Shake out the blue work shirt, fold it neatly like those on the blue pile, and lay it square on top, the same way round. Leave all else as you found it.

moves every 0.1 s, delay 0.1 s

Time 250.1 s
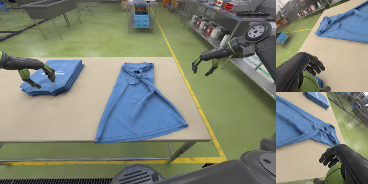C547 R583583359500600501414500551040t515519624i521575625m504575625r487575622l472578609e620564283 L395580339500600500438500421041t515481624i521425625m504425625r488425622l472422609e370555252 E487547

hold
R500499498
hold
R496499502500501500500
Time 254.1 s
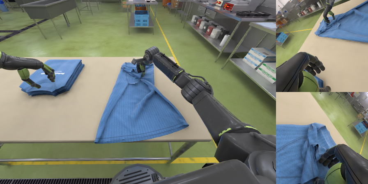C548 R506619405504600502457500590037t515521624i521573625m504573625r487573622l472576609e559578320 L395580338500600500438500421041t515481624i521425625m504425625r488425622l472422609e371555251 E487547

R481499499501498498500t500497500i500503500m500503500r500503500l500503500
R481499499501498498500
R480499499501499498500t500496500i500504500m500503500r500503500l500503500
R481499499501499498500
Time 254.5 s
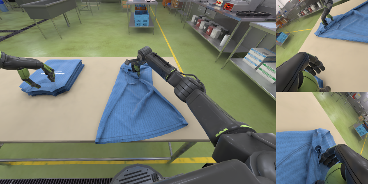C548 R497619405506600503455500589043t515518624i521576625m504576625r487577622l472579609e551576321 L395580338500600500438500421041t515481624i521425625m504425625r488425622l472422609e371555251 E487547

R481499498502499498500t500496500i500504500m500504500r500504500l500503500
R481499498502499498500
R480499498501498498500t501497500i500504500m500504500r500504500l500504500
R480499498501498498500
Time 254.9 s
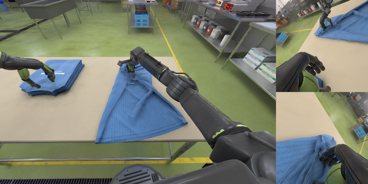C548 R488619405510599505453500588051t514514624i521580625m504580625r487581622l472582609e543574321 L395580338500600500438500421041t515481624i521425625m504425625r488425622l472422609e371555251 E487547

R481499498t500497500i500503500m500502500r500502500l500503500
R485499498502499499500
R491499498i500502500m500501500
R496499498
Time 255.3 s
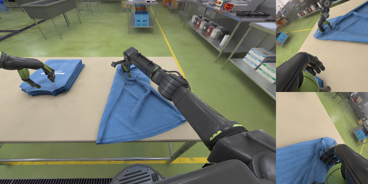C548 R481619405512599507451500587056t515511624i521582625m504582625r487583622l472586609e534572320 L395580338500600500438500421041t515481624i521425625m504425625r488425622l472422609e371555251 E487547

R499498499500500500500i501502500
R501498499
hold
R501498498
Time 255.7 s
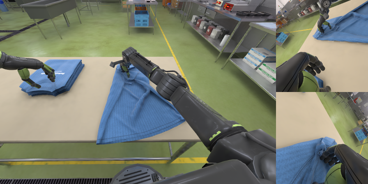C548 R480619405512599507451500587058t515511624i521584625m504583625r487583622l472586609e532571320 L395580338500600500438500421041t515481624i521425625m504425625r488425622l472422609e371555251 E487547

R498490496501499501500
R494480494503499502500t500501500i500500501l500499500
R494472492504500502500i500499500e511495504
R497468491504501503500i499500500r500497500l500496500
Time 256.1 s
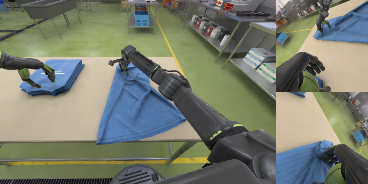C548 R477613403510599510450497587058t515511624i521584626m504583625r487583622l472585609e535571320 L395580338500600500438500421041t515481624i521425625m504425625r488425622l472422609e371555251 E487547

R508470492503503504500t501507500i499497500m500498500r500495500l500495500
R519475493501504505500t500505500i500495500m500495500
R531478494500505505500
R541480494499505505500t500503500i500499500m500499500r500497500l500497500
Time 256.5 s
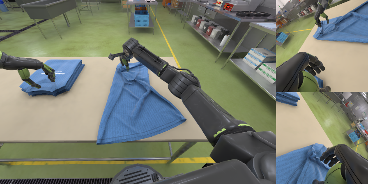C548 R482601401505599513455490589049t515516624i521580626m504580625r487578622l472580609e545571322 L395580338500600500438500421041t515481624i521425625m504425625r488425622l472422609e371555251 E487547

R548482494499505505500t501513498i500494499m500497499l500498500
R551485494499505505500t500504500i500495500m500495500r500496500l500496500
R551488495500505505500i500495500
R550492495500505504500t499499501i500496500m500496500r500496500l500496500e541503491
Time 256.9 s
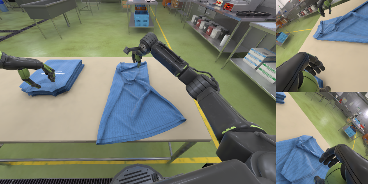C548 R502594398498599513463487592037t516523623i521574625m504575625r487575622l472577609e563573321 L395580338500600500438500421041t515481624i521425625m504425625r488425622l472422609e371555251 E487547

R546496494500505503500t500501500i500499500m500501500e538502489
R544499494502505502500t501510498i500496499m500498499r500496500l500496500
R542499494503505501500t500501500i500499500m500499500
R542500494503505501500t500508499i500495500m500496500r500497500l500497500
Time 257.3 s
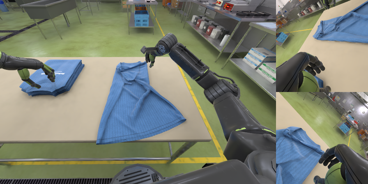C548 R522593396495599516471483594031t516526623i521571625m504573625r487571622l472573609e581576316 L395580338500600500438500421041t515481624i521425625m504425625r488425622l472422609e371555251 E487547

R542499494503505501500t499499502i500498501m500497501r500498500
R542499493503505501500t500501501i500496500m500496500r500497500l500497500
R542499493503505501500t500499501i500497500m500496500
R541500494503505501500t500505499i500497500m500498500r500497500l500497500
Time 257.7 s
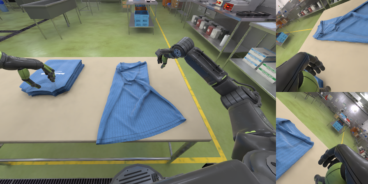C548 R540593393495598521479478595026t515527624i521567625m504569625r487567622l472570609e594577308 L395580339500600500438500421041t515481624i521425625m504425625r488425622l472422609e371555251 E487547

R534500495503504501500t501512497i500494499m500497500
R524499496502503501500t500503499i500499500m500499500
R513499498t501506498i500496499m500497499
Rt499494502i500502501m500499500
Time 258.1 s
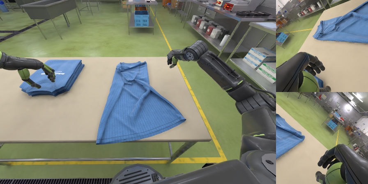C547 R553593392495597525485474595015t516534623i521563625m504566625r487565622l472567609e604577300 L395580339500600500438500421041t515481624i521425625m504425625r488425622l472422609e370555252 E487547

hold
hold
hold
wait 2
R499499499
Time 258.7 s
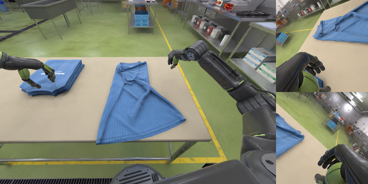C547 R553593392496597525484474595020t515529625i521565626m504565625r487565622l472567609e605577299 L395580339500600500438500421041t515481624i521425625m504425625r488425622l472422609e371555251 E487547

hold
hold
hold
B497501498
B487502491
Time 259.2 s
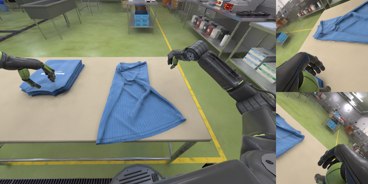C548 R553593392496597525484475595020t515529625i521565626m504565625r487565622l472567609e604577299 L395580339500600500438500421041t515481624i521425625m504425625r488425622l472422609e371555251 E487547

B473505482
R502496494501500500500 B460508474
B450510468
B444511464
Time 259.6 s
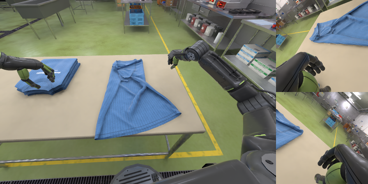C548 R553593390496597525484475596020t515529625i521565626m504565625r487565622l472567609e605576296 L395580337500600499438499421041t515481624i521425625m504425625r488425622l472422609e370555248 E487547

R499500501 B442512462
B445512464
B450510467
B459508473
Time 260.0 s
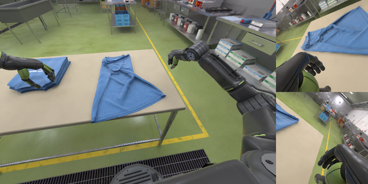C547 R553593392496597526484474595020t515529625i521565626m504565625r487565622l472567609e604577300 L395580339500600500438500421041t515481624i521425625m504425625r488425622l472422609e370555252 E487547

B472505481
B486503491
hold
hold
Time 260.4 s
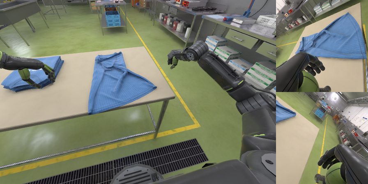C547 R553592392496596526484474595020t515529625i521565626m504565625r487565622l472567609e604577301 L395580339500600500438500421041t515481624i521425625m504425625r488425622l472422609e370555254 E487547

hold
hold
hold
hold
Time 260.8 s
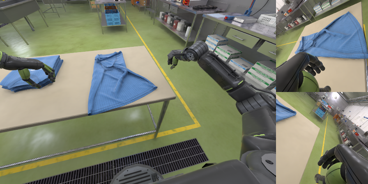C548 R553593391496597525484474595020t515529625i521565626m504565625r487565622l472567609e605577299 L395580339500600499438500421041t515481624i521425625m504425625r488425622l472422609e371555251 E487547

hold
hold
hold
hold
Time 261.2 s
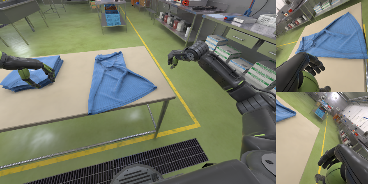C547 R553593392496597525484474595020t515529625i521565626m504565625r487565622l472567609e605577299 L395580339500600500438500421041t515481624i521425625m504425625r488425622l472422609e371555252 E487547

E509500
E529500
E549500
E553500
